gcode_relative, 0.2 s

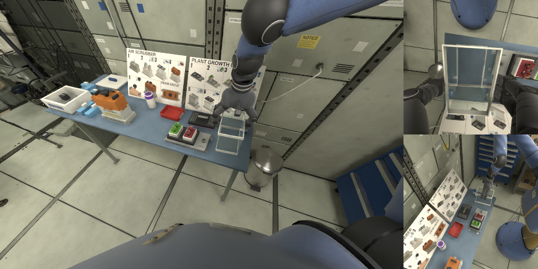R 527 -142 171, 11 -3 -99, 27 96 0, 94, tips 0 -60 177, 15 56 178, -15 56 178. Camera 132 -7 575, 64 -1 -77, -2 -100 0

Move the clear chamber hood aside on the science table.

G91 G1 X8.9 Y28.8 Z34.3 A0.2 B0.3 C8.3 S78.6
